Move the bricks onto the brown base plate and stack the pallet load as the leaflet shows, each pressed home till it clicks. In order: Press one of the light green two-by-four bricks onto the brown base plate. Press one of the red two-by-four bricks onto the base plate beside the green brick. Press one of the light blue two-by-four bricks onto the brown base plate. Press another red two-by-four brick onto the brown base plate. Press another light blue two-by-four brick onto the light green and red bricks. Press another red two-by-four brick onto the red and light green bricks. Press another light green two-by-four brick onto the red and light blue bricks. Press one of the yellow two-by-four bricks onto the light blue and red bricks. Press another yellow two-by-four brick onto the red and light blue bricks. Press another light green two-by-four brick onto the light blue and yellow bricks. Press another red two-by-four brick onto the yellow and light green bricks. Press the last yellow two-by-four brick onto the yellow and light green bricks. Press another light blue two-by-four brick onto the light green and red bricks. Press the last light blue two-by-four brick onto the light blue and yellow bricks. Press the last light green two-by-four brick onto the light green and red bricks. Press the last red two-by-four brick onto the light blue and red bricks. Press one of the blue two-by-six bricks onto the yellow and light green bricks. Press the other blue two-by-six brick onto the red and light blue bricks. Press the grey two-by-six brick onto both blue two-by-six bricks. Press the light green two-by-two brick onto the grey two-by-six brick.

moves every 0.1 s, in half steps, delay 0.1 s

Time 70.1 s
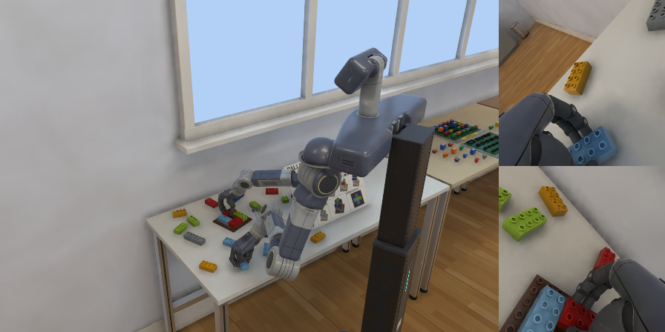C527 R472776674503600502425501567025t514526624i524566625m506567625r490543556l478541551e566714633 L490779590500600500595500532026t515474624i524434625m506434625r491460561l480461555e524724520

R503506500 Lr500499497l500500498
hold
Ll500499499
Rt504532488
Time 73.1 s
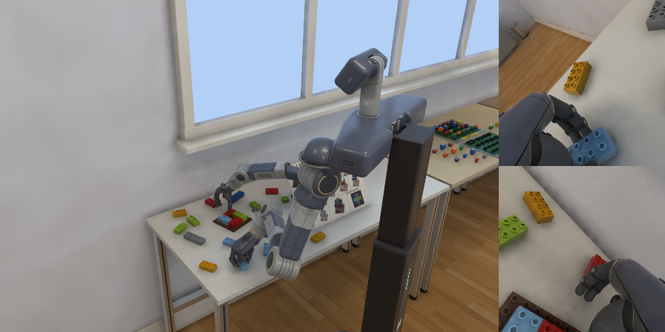C527 R468772682501600499425502567048t517517625i523580625m507580625r490540566l479539560e560708638 L489779590500600500595500532026t514475624i524434625m507434625r490457556l478459551e524724520

R541428471504490502500t499496499
R567446452500482500500t498495499
R586470438499474498500
R598490430499470498500t499498500
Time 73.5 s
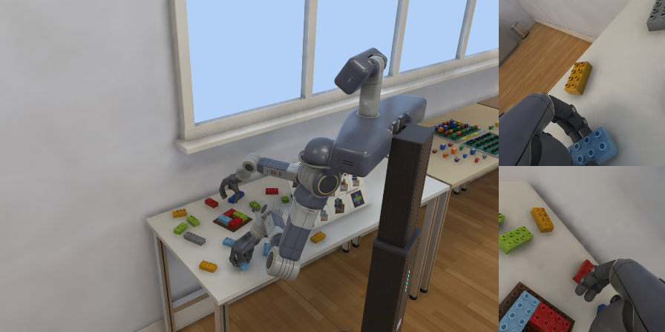C527 R481758673500600501418499557051t516514624i523580625m507580625r490540566l479539560e575721631 L490779590500600500595500532026t514475624i524434625m507434625r490457556l478459551e524724520

R602504427499470498500
R602510427499470498500
R602512427499470498500
R602514427499470498500 L503496500500502500500
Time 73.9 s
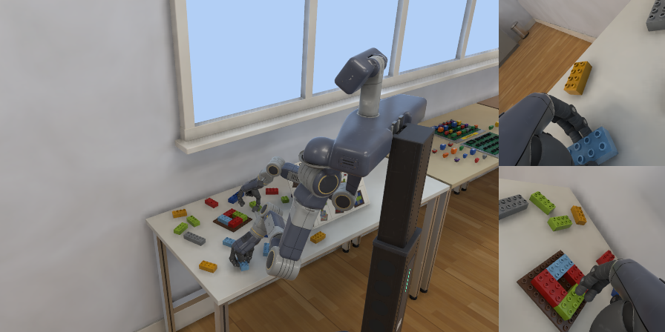C527 R503759657500600501407499537052t515513624i523580625m507580625r490540566l479539560e599730624 L490779590500600500595500532026t514475624i524434625m507434625r490457556l478459551e524724520

R604516425499468498500 L502474516500506500500
R604514425497468500500 L498452536500514500500
R602514427497470500500 L497456568500526500500e460492544
R601516428499470498500 L497474598500538500500e442482564
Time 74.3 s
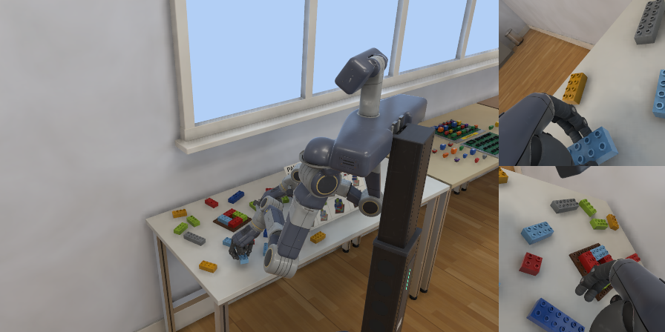C527 R523761643499600501402499517052t515513624i523580625m507580625r490540566l479539560e617730618 L489772595500600500597500525026t514475624i524434625m507434625r490457556l478459551e522724522

R599518429499470498500 L497486616500544500500e440474575
R594522432499472498500 L495488620501544502500e445468578
R570534450499480498500e580464495 L495488620501544502500e451464579
R542544470500488500500 L495490620503546500500e457460577
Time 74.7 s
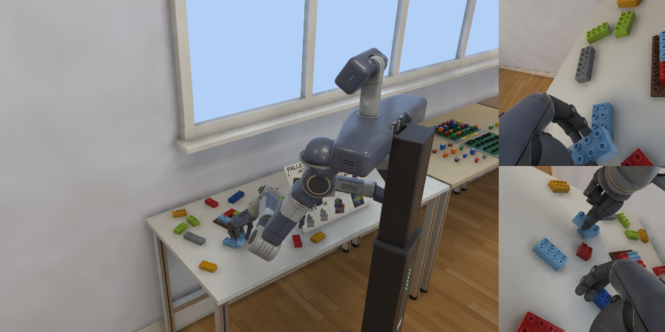C527 R544767627500600500400500495052t515513624i523580625m507580625r490540566l479539560e645722613 L488768624500600499599500488026t514475624i524434625m507434625r490457556l478459551e507717543

R520532486 L495490620503546500500e467458578
R507512495499498498500 L493490618503544500500e477456578
L492490616502544499500e485454579
L493492613503544500500e494456578
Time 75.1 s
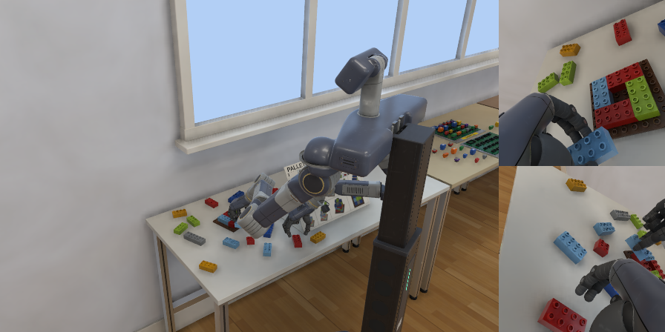C527 R547771625500600500400500492052t515513624i523580625m507580625r490540566l479539560e648720613 L487767651500600499589499455026t514475624i524434625m507434625r490457556l478459551e501707561

L495502590503536500500
L495512562503524500500t504468488m499516494
L495516531503512500500
L495516506501504502500
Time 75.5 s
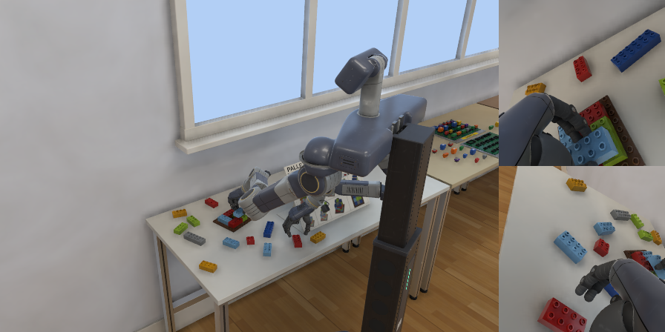C527 R547771625500600500400500492052t515513624i523580625m507580625r490540566l479539560e648720613 L487768667501600500579499438026t515474624i524434625m507434625r490457556l478459551e503701572

L497512495
hold
hold
hold
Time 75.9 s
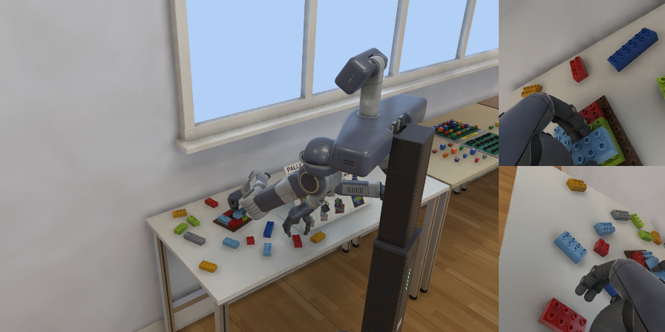C527 R547771625500600500400500492052t515513624i523580625m507580625r490540566l479539560e648720613 L486770667500600500579500438026t515474624i524434625m507434625r490457556l478459551e504702572

hold
hold
R500500497 L498498497
R499500496
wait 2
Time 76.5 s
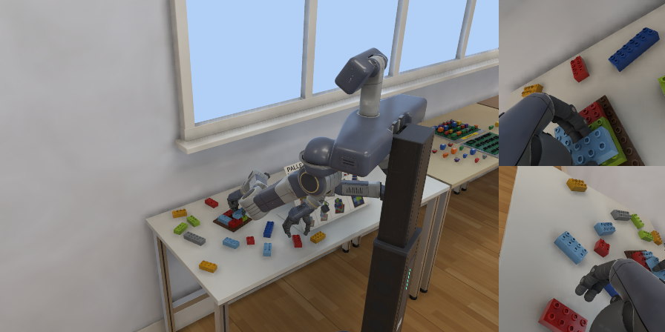C527 R547771625500600500400500492052t515513624i523580625m507580625r490540566l479539560e648720613 L486770666500600500579500438026t515474624i524434625m507434625r490457556l478459551e504702572

hold
R500516500t500505500i500495500m500495500 L501502494500502500500
R500532500 L503508493500504500500
R500534500t500505500i500495500m500495500 L503510493
R501526502t500504500i500495500m500495500 L502508496
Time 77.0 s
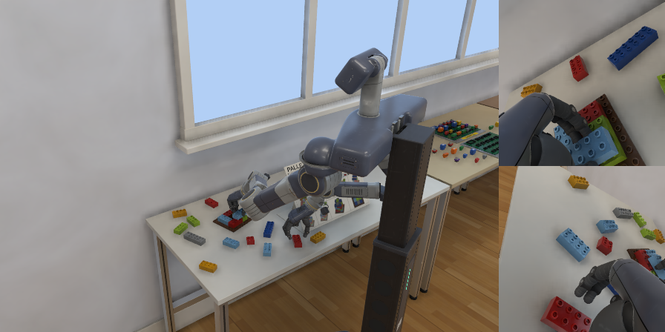C527 R547776625500600500400500492044t515517624i523576625m507576625r490540566l479539560e648721613 L486771666500600500578500437026t515474624i524434625m507434625r490457556l478459551e504702571

R501514502t500504500m500495500
Rt500504500i500495500m500495500
R500500497t500504500i500496500m500495500
Rt500504500i500496500m500495500
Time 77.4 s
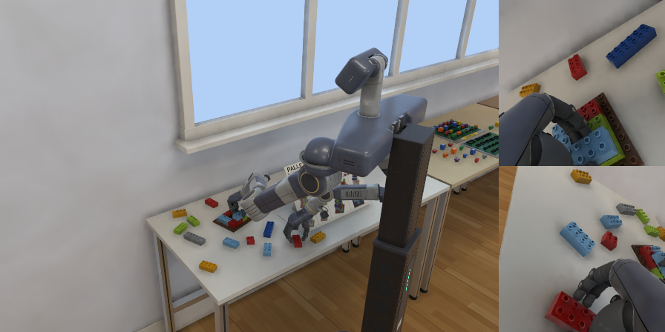C527 R547779626500600500400500492033t515522624i523570625m506570625r490540566l479539560e647721613 L486772666500600500578500437026t515474624i524434625m507434625r490457556l478459551e504702571

Rt499504500i500496500m500495500
Rt499499500i500496500m499500500
Rt500502500i501500500m500499500 Lt505468488i497518494
Rt501515497i500495499m500494498r500500499l500500499
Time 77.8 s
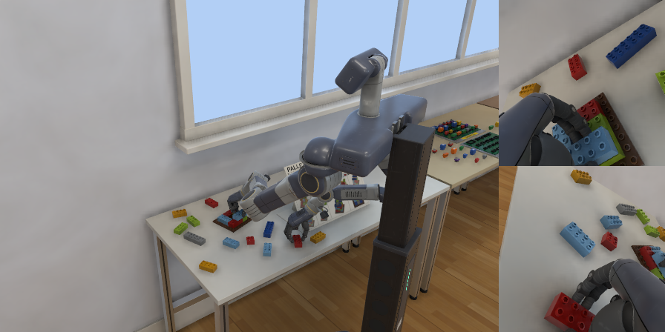C527 R546779625500600500400500492030t515522625i523567626m506567626r490540566l479539560e647721613 L486772666500600500578500437026t515474624i524434625m507434625r490457556l478459551e504702571

Rt503528492i499489497m500487495r500500497l500500497 L500504497
Rt504534487i498484495m499483493 L500510497
Rr500500497l501500497 L500518497
Rt503533487i497482494m499481492r500500497 L500526497
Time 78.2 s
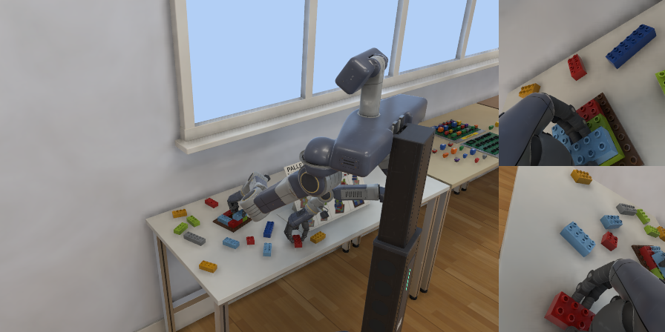C527 R547779625500600500400500492026t516526624i524567625m506567625r490540563l479539557e647721613 L486772666500600500578500437026t515475624i522435625m507434625r490457556l478459551e504702572

R498500501l501501498 L500534497
Rr500500497l500500498 L499532496t504466488i499515495m499516494
L501526494
Rr500501497l500500498
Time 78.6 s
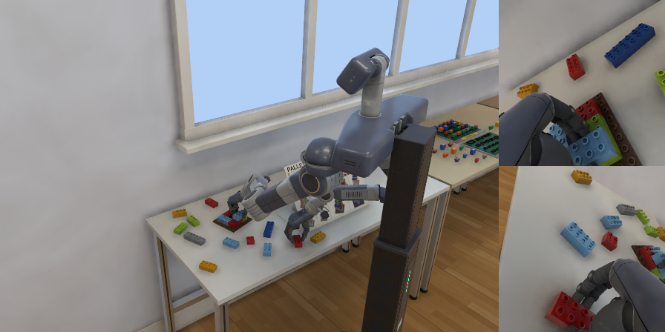C527 R547779625500600500400500492025t516526624i523567625m507566625r490540560l479540554e647721613 L486773666500600501577501437026t514476624i522436625m506436625r490457556l478459551e505703572

hold
L501522494
Rr500501499l500501499 L501506494
L501490494
L502490496
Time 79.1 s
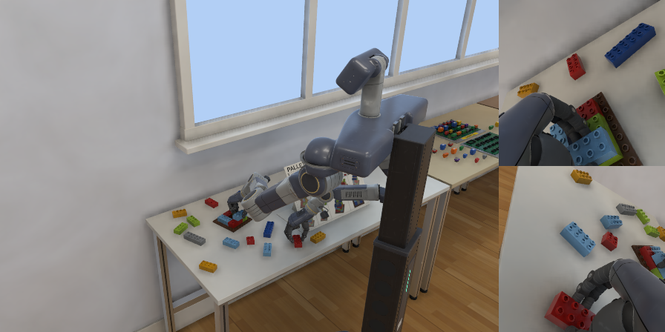C527 R546779626500600500400500492025t516526624i523566625m507566625r490542557l478541552e647721613 L486773666500600500578500437026t514476624i523435625m507435625r490457556l478459551e504703572

Rr499501499l500501499 L502492496
hold
hold
hold
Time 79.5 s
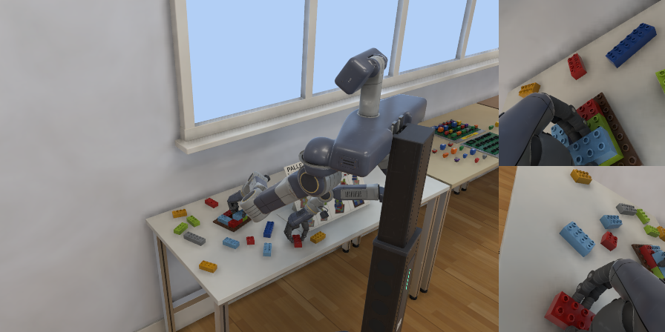C527 R547779626500600500400500492025t516526624i523566625m507566625r490542556l478542551e647721613 L486772665500600500578500437026t515475624i523435625m507435625r490457556l478459551e504703571

L500498500t504467487i498516494m499517492
hold
hold
L502500499
hold
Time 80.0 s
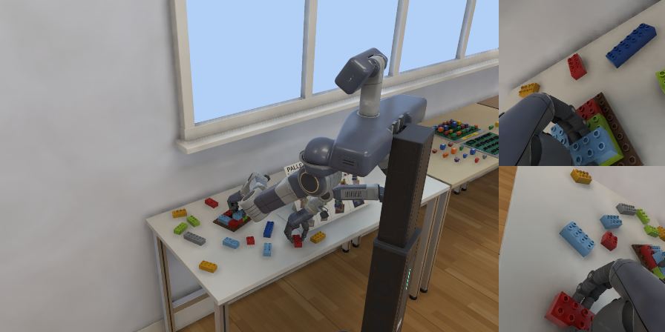C527 R546779626500600500400500492025t516526624i523566625m507566625r490542556l478542551e647721613 L486772666500600500578500437026t515475624i523435625m507435625r490457556l478459551e504703571

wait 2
Lt501482496i499508498m499508497
Lt499500500i500501500m500501500
Lt500501500i500499500m500499500
Lt500502500i500497500m500497500
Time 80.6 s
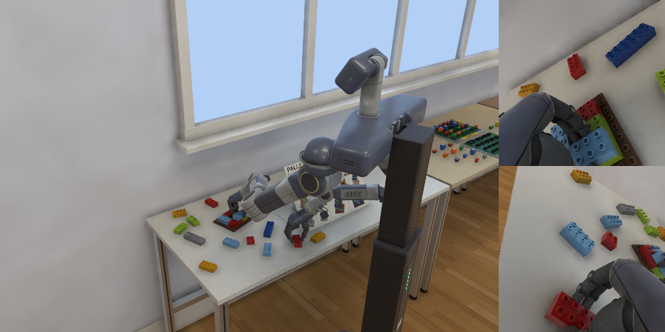C527 R546779626500600500400500492025t516526624i523566625m507566625r490542556l478542551e647721613 L486772666500600500578500437029t514478625i523434625m507434626r490457556l478459551e504703571

Lt501502500i500496500m500496500
Lt500506500i500492500m500492500r500501502l500501501
Lt500509500i501488500m500488500r500503503l501502505
Lr500501505l500501504
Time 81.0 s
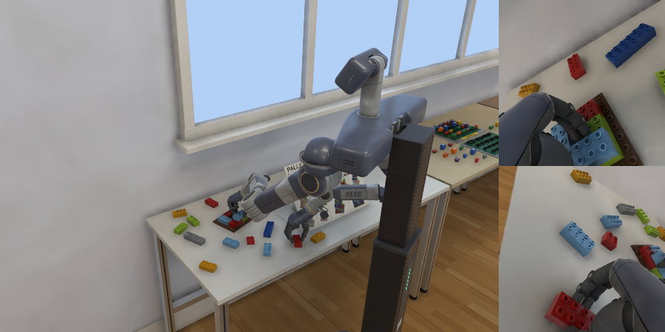C527 R546779626500600500400500492025t516526624i523566625m507566625r490542556l478542551e647721613 L486772666500600500578500437044t515484625i523425625m507425626r490458558l478460552e504703571

Lt500503500r500501503l500501503
Lr500500502l501501504
Lr500500502l501501504
Lr500500502
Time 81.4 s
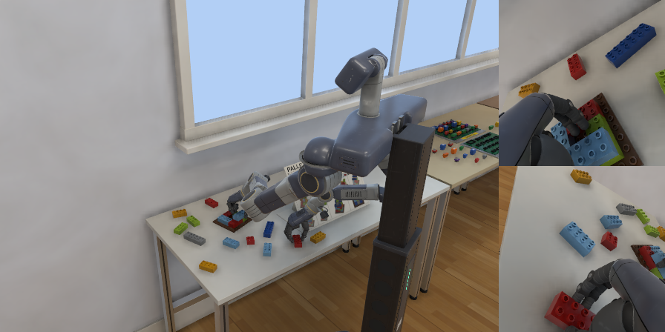C527 R546779626500600500400500492025t516526624i523566625m507566625r490542556l478542551e647721613 L486772666500600500578500437052t515487625i524420625m507420626r490459562l479461558e504703571

L500498497r500500502
Lr500500502l500500501
L500486497r500500502e492492499
Rt504533487r500501500 L502468499r500500502e485488496
L498464501
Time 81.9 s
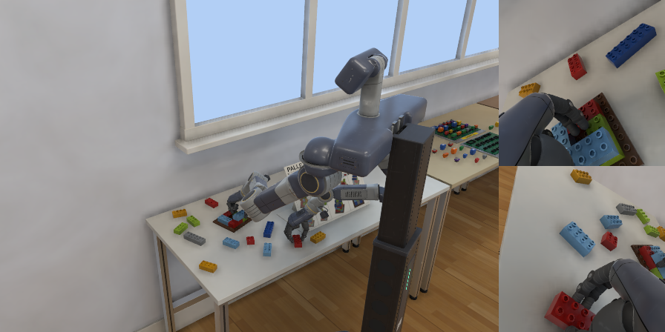C527 R546779626500600500400500492025t516526624i523566625m507566625r490542556l478542551e647721613 L486770666500600500578500437052t515487625i524420625m507420626r490459565l478461559e502702571

L493476505r500501501
L481488511
L471498518
L471506518
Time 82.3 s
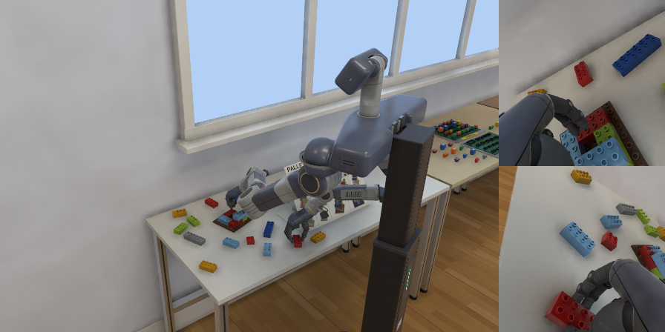C527 R546779626500600500400500492025t516526624i523566625m507566625r490543556l478542551e647721613 L483766668500600500578500437052t515487625i524420625m507420626r490460566l479461559e502699574

L483512510
L495518503
L499522498
L502524496
